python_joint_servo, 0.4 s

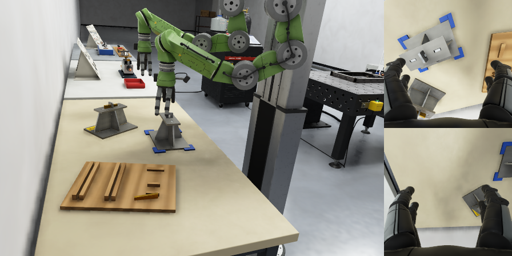R joints 28 -18 87 45 117 152 -1, 444 -391 236, 0 0 -100, 0 100 0, 126, tips 18 -74 147, 18 74 147, -18 74 147, -18 -74 147. L joints -26 -20 66 67 118 151 32, 424 27 172, -1 0 -100, 38 93 0, 126, tips 18 87 138, 18 -87 138, -18 -87 139, -18 87 139. Torso joints 818. Base. Camera 692 1121 539, -31 -88 -37, -95 30 8
right.servo_j([0.489, -0.316, 1.514, 0.794, 2.038, 2.647, -0.022])
right.gripper.move(0.126)
right.move_thumb(0.018, -0.074, 0.147)
right.move_index(0.018, 0.074, 0.147)
right.move_middle(-0.018, 0.074, 0.147)
right.move_ring(-0.018, -0.074, 0.147)
left.servo_j([-0.457, -0.343, 1.149, 1.174, 2.056, 2.631, 0.555])
left.gripper.move(0.126)
left.move_thumb(0.018, 0.087, 0.138)
left.move_index(0.018, -0.087, 0.138)
left.move_middle(-0.018, -0.087, 0.139)
left.move_ring(-0.018, 0.087, 0.139)
torso.move(0.818)
base.move(0.000, 0.000, 0.000)

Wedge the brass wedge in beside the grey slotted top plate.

right.servo_j([0.489, -0.317, 1.515, 0.795, 2.038, 2.647, -0.022])
left.servo_j([-0.244, -0.385, 1.260, 1.049, 2.158, 2.491, -0.111])
left.move_thumb(0.018, 0.088, 0.138)
left.move_middle(-0.018, -0.088, 0.138)
left.move_ring(-0.018, 0.087, 0.138)
